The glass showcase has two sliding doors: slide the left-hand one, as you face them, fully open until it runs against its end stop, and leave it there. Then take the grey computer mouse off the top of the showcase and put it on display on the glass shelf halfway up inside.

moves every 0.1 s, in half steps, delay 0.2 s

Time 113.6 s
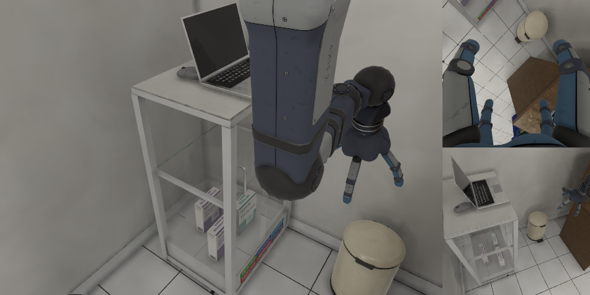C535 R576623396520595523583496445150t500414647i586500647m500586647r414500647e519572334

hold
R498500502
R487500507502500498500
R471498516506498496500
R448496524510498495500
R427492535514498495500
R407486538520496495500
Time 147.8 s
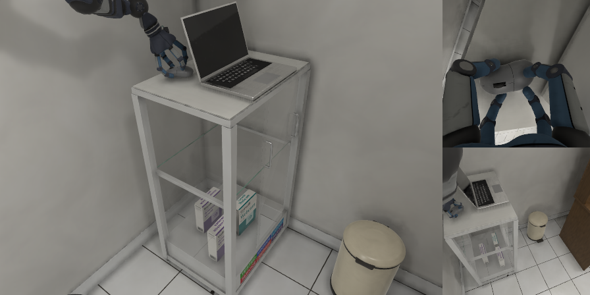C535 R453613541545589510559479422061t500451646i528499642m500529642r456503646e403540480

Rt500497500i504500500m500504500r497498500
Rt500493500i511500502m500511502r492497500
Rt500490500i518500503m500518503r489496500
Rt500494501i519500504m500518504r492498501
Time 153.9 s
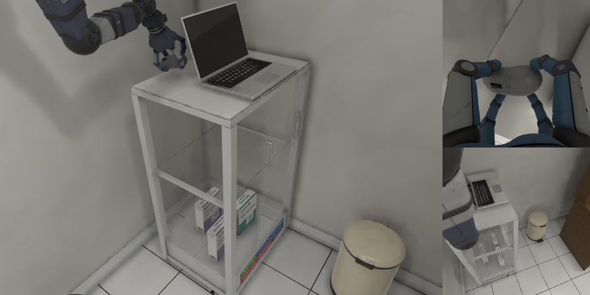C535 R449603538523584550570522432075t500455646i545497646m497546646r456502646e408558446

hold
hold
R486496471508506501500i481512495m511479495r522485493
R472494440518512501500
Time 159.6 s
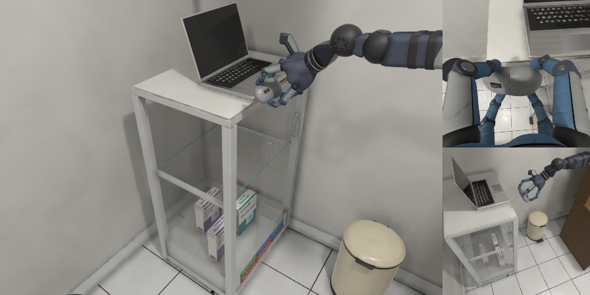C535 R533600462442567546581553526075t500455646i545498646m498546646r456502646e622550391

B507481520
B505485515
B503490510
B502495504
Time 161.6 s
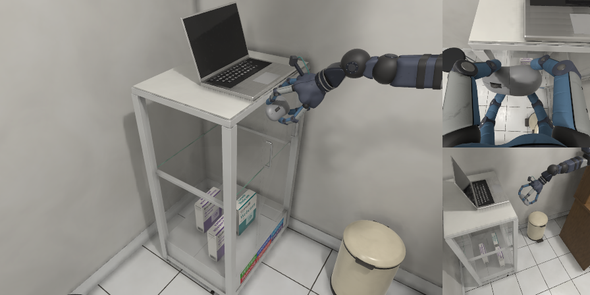C535 R540621465438567541579553532075t500455646i545498646m498546646r456502646e632568400

R500538500e500540500
R500538500e500540500
R500540500e500542500
R500542500e500542500
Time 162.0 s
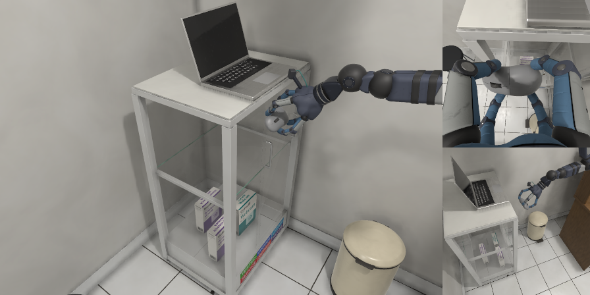C535 R539628466438567541579553532075t500455646i545498646m498546646r456502646e632577400

R500540500e500542500
R500542500e500542500
R500542500e500542500
R500540500e500542500
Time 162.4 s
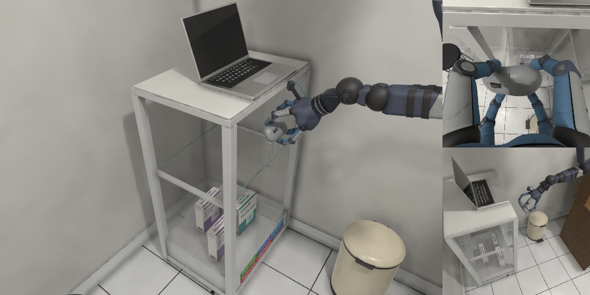C535 R540637466438567541579553532075t500455646i545498646m498546646r456502646e632586400

R500542500e500542500
R500542500e500542500
R500540500e500542500
R500538500e500542500
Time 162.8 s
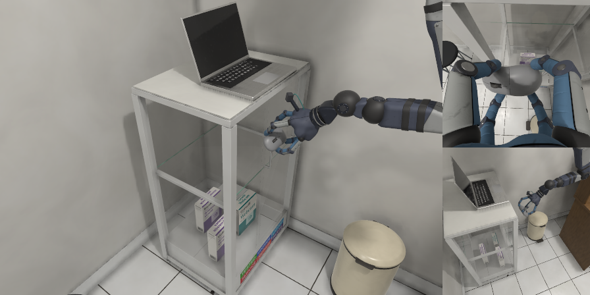C535 R540647465438567541579553532075t500455646i545498646m498546646r456502646e632595400

R500542500e500542500
R500542500e500542500
R500544500e500542500
R500540500e500542500
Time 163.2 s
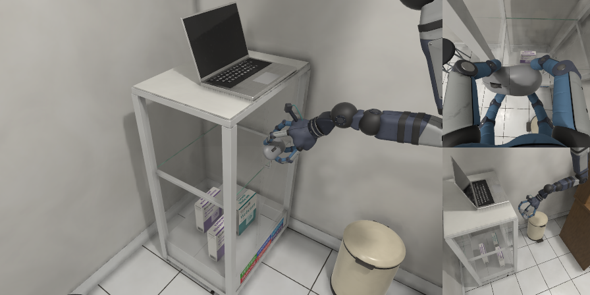C535 R540655466438567541579553532075t500455646i545498646m498546646r456502646e632604400

R500542500e500542500
R500542500e500542500
R500542500e500542500
R500540500e500542500
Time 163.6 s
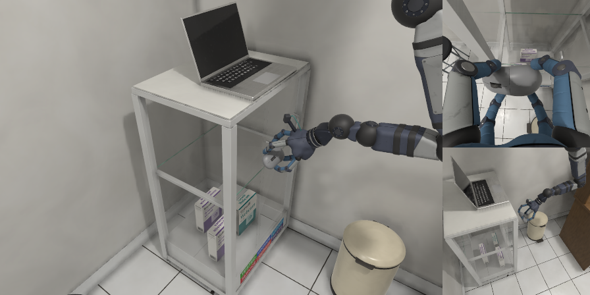C535 R539666466438567541579553532075t500455646i545498646m498546646r456502646e632613400

R500540500e500542500
R500542500e500542500
R500542500e500542500
R500540500e502542500
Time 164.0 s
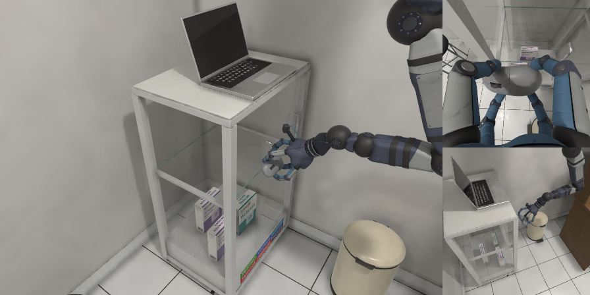C535 R540675466438567541579553532075t500455646i545498646m498546646r456502646e632622400

R500540500e502542500
R500542500e500542500
R500542500e500542498
R500536500e500542498
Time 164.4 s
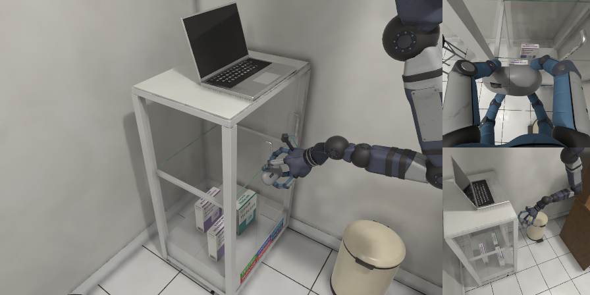C535 R539684466438567541579553532075t500455646i545498646m498546646r456502646e632631400

R500530500e502542498
R500522500e502530500
R500516500e500518500
R500508500
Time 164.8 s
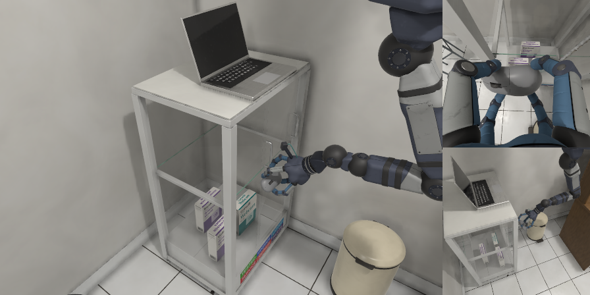C535 R539689466438567541579553532075t500455646i545498646m498546646r456502646e632640400

hold
hold
hold
R475508518498500498500
R447514538496502496500
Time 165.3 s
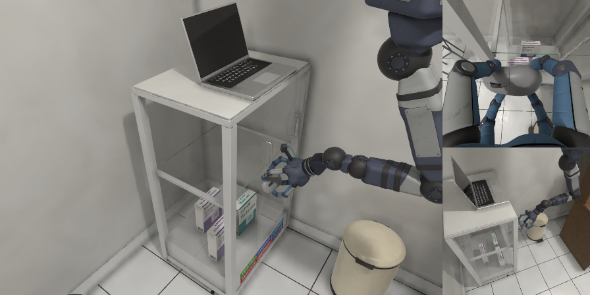C535 R540690466438567541579553532075t500455646i545498646m498546646r456502646e632640400

R424518555494502494500
R422522557493504491500
R420522557493504491500
R418522558493502491500
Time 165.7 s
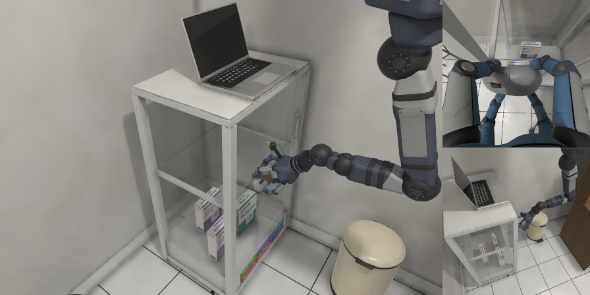C535 R526694475442571540581550529075t500455646i545498646m498546646r456502646e617648412

R420522559493502491500
R420522559491504489500
R426528553487502483500
R435530548483502479500
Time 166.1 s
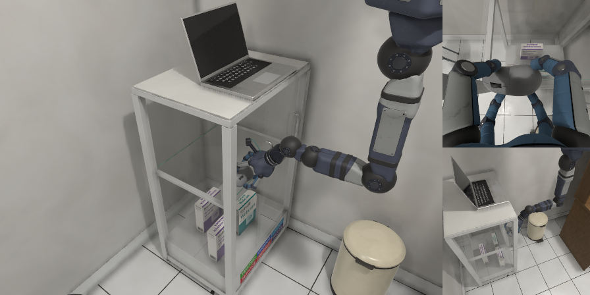C535 R511699486447576537584547525075t500454646i545498646m498546646r456502646e597651427

R456530533482502475500
R473530520480500471500
R483528511480500471500
R485524511482500473500
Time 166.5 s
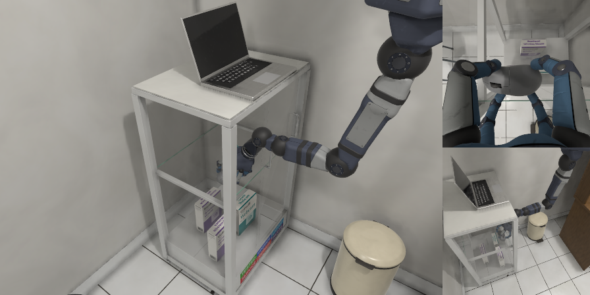C535 R499706495461588528592535519075t500454646i545498646m498546646r456502646e577647441

R489522507483500479500
R494516504487500483500
R500512502489500485500
R498510500491500487500
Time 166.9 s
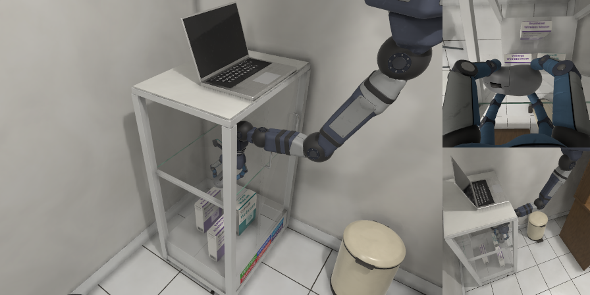C535 R497712497479597515597519515075t500454646i545498646m498546646r456502646e564640450

R498510502493500489500
R500508502495500490500
R500504500496500494500
hold
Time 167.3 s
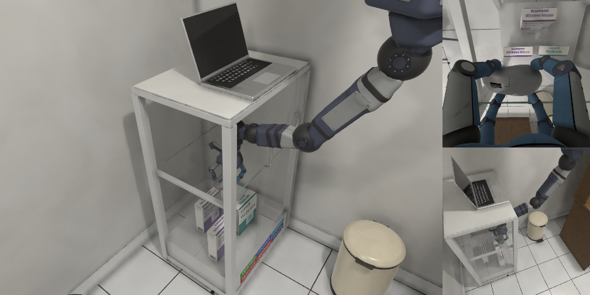C535 R497714497486599509598512515075t500454646i545498646m498546646r456502646e558635454

hold
hold
hold
Rt499508499i489504498m505489498r512495498
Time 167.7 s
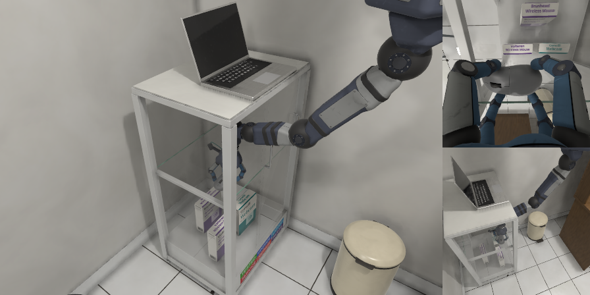C535 R497714497488599509598510514075t500454646i545498646m498546646r456502646e557635454

Rt500499500i499500500m500499500r501500500
Ri501500500m500501500r499500500
hold
Rt500499500i501502500m501501500r499499500
Ri501502500m501501500
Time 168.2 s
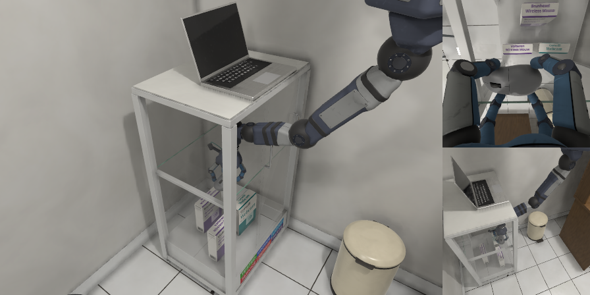C535 R497714496488599509598510514079t500452646i547497646m497547646r454503647e557635454

Rt500495500i505502500m501505500r495498500
Rt500491500i510502500m502508500r489497500
Rt500488500i511501501m502511501r486497500
Rt500489500i512501500m501512500r487499500
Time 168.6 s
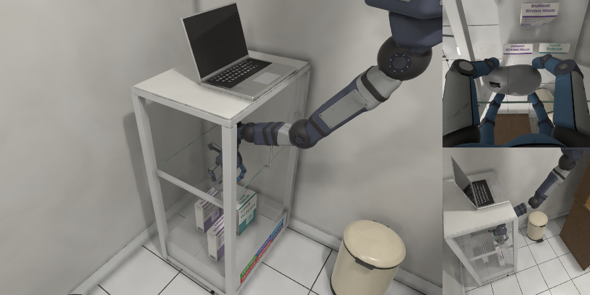C535 R497714496488599508598510514087t500448647i551499646m498551646r450501647e557635454

Rt500492500i509500500m501510500r491500500
Rt500496500
Ri503500500
Rm500501500
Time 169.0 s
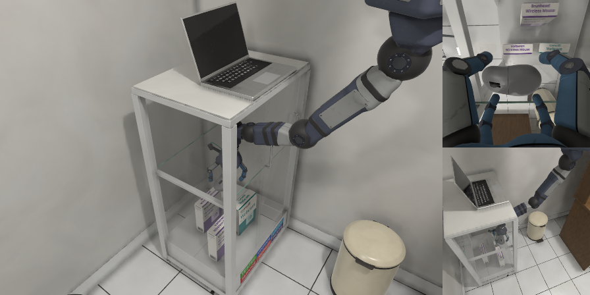C535 R497714496488599508598510514111t500436647i563500647m500563647r437500647e557635454

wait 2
R500496500504500504500
R502488500509500515500
R504482498515500521500
R504478498518500525500
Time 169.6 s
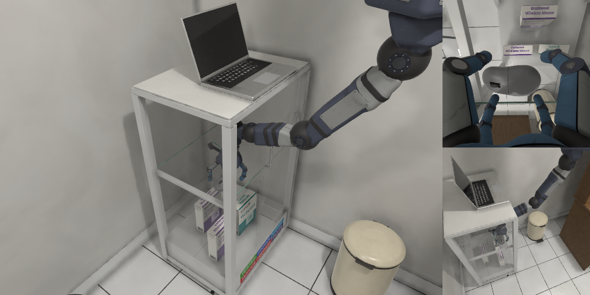C535 R496713497484598511598515515112t500436647i564500647m500564647r436500647e561638452

R502472496518500527500
R508468495520500529500
R515466491522500532500
R517464487522500532500
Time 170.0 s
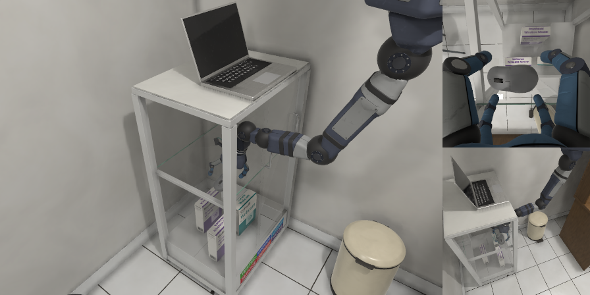C535 R497705496463589526592533519112t500436647i564500647m500564647r436500647e574646443

R534466474520500529500
R559474456516500525500
R580486439513500521500
R589496434509500515500
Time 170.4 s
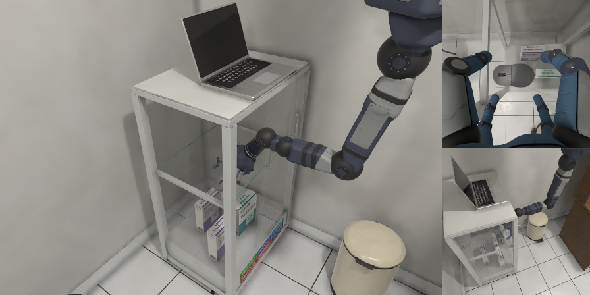C535 R506699489446576537584548524112t500436647i564500647m500564647r436500647e592651430

R589498434507500513500
R589500432505500510500
R589500434505500510500
R585500438505498510500
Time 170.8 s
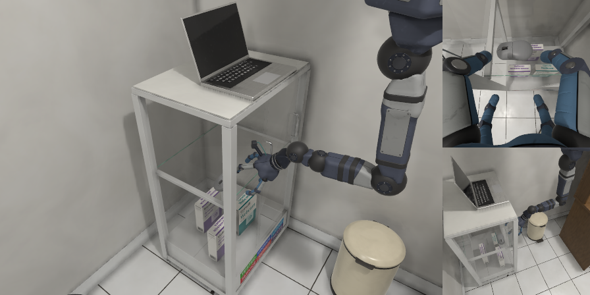C535 R523698477441570540580553526112t500436647i564500647m500564647r436500647e615649414

R572500447505498508500
R551500459504500506500
R530500478
R513500493
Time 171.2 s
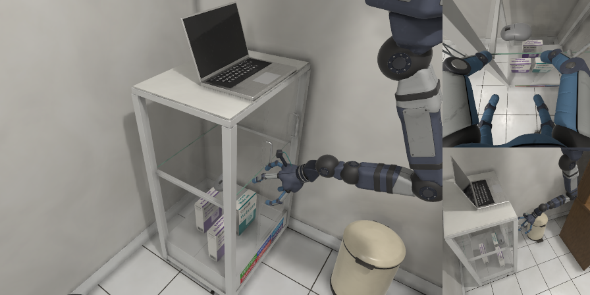C535 R538697465436564542577557529112t500436647i564500647m500564647r436500647e632641404

hold
hold
hold
hold
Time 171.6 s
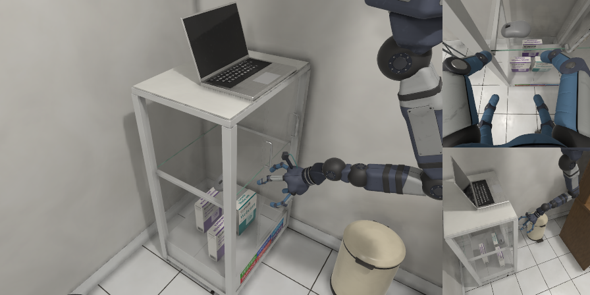C535 R539697465436564542577558529112t500436647i564500647m500564647r436500647e634640403

hold
hold
hold
hold
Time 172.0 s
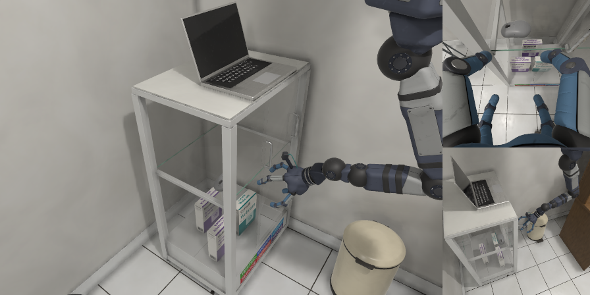C535 R539697465436564542577557529112t500436647i564500647m500564647r436500647e634640403

hold
hold
